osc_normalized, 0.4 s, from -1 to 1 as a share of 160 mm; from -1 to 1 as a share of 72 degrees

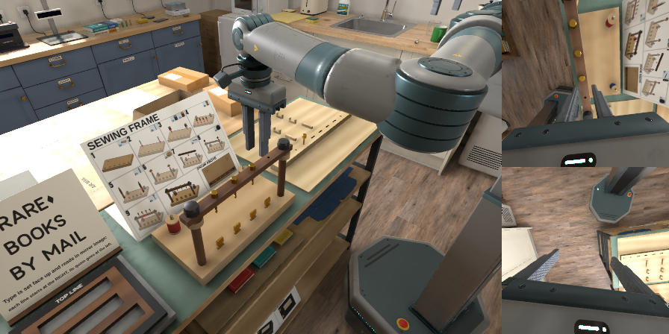R 437 -278 431, 0 0 -100, 0 100 0, 128. L 256 687 261, -1 -1 -100, 96 29 -1, 32. Base. Camera -259 1015 679, 67 -41 -62, -53 -85 -2

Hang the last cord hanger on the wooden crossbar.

[0.003, -0.002, -0.001, 0.000, 0.000, 0.000, -1.00, 0.288, -0.493, -0.051, 0.000, -0.006, 0.000, 0.50, 0.000, 0.000, 0.000]
